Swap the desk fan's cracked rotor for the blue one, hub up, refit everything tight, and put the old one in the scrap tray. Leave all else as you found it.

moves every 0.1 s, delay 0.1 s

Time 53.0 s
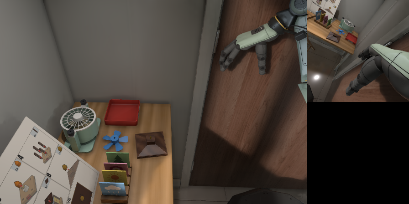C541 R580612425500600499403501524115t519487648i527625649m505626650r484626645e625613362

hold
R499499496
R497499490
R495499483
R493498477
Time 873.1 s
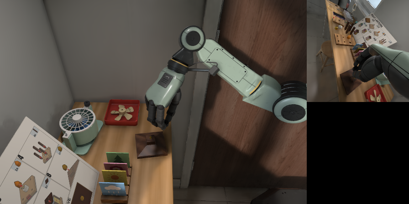C541 R507629376501600499429500430014t519539649i530574650m509570650r487550572e597607372

hold
R500500500 B506500500
B515500500
B525500500
B535500500
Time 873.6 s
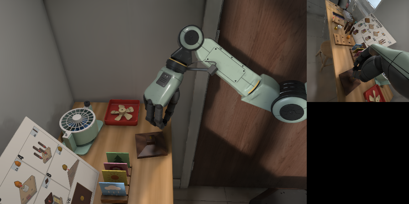C541 R505628376501600499429500430014t519539649i530574650m509570650r487550572e594607372

B543500500
B549500500
B554500500
B557500500
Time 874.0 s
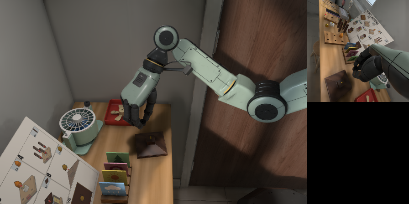C541 R486629377501600499429500430014t519539649i530574650m509570650r487550572e576607373

B557500499
B556500499
B552500500
B547500500
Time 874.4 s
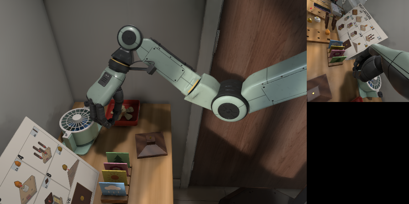C541 R460629378501600499429501430014t519539649i530574650m509570650r487550572e551606374

B540500500
B531500500
B521500500
B510500500
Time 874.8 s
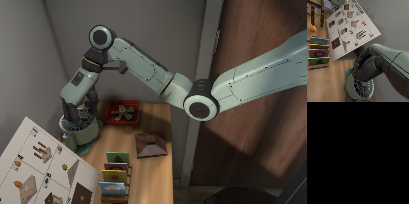C541 R442630379502600499429501430014t519539649i530574650m509570650r487550572e532606374

hold
hold
hold
hold
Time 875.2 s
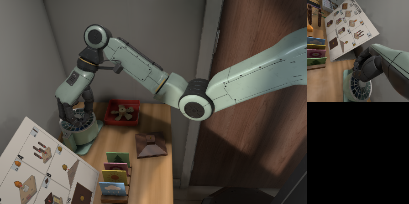C541 R440629379501600499429500430014t519539649i530574650m509570650r487550572e530606374

hold
hold
hold
hold
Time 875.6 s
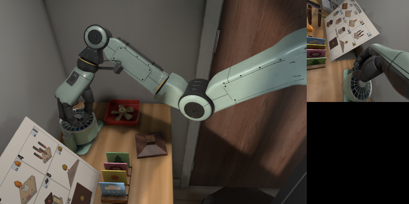C541 R440629379501600499429500430014t519539649i530574650m509570650r487550572e530606374

hold
R497500499
R494500499500499500500
R490500498
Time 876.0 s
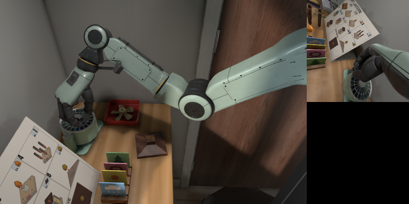C541 R440629379501600499429500430014t519539649i530574650m509570650r487550572e530606374

R488501497500499500500
R486501498500498500500
R485500499500498500500
R484501498500498501500
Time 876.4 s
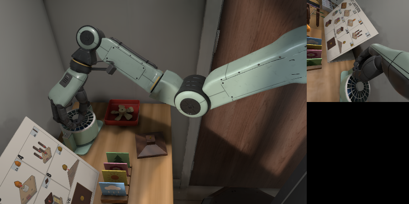C541 R434630378502600499430501428014t519539649i530574650m509570650r487550572e526602375

R484502497500498501500
R484504497500498500500
R486506497501498500500
R490508498501498501500
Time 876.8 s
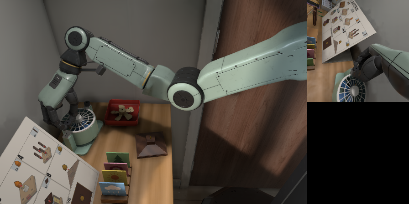C541 R427631377502600499433501426014t519539649i530574650m509570650r487550572e520596375

R495510499
R498509500500499501500
R499507500
hold
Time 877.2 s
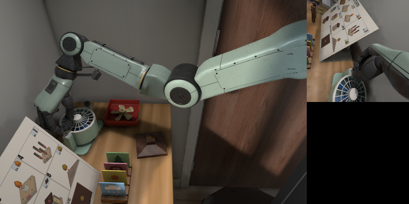C541 R424635376502600500435501424014t519539649i530574650m509570650r487550572e519594375

hold
R501500500
hold
hold
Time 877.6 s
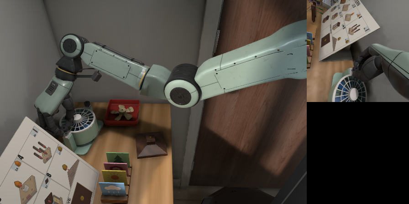C541 R424636376501600500435501424014t519539649i530574650m509570650r487550572e519594375

R500501499498500499500
R500503499497500499500
R500504500496500499500
R500503500496500499500
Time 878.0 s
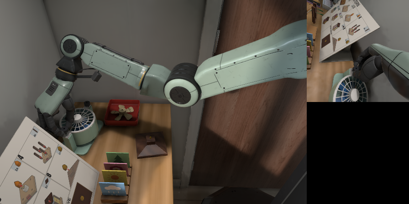C541 R424636376502600497435499424014t519539649i530574650m509570650r487550572e519593375

R500502500497500499500
R500502500498500499500
hold
R500500499
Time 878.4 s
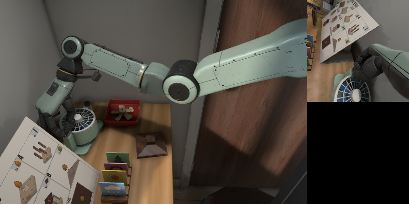C541 R424638376504600492435497424014t519539649i530574650m509570650r487550572e518592377

hold
hold
hold
hold
R499501500
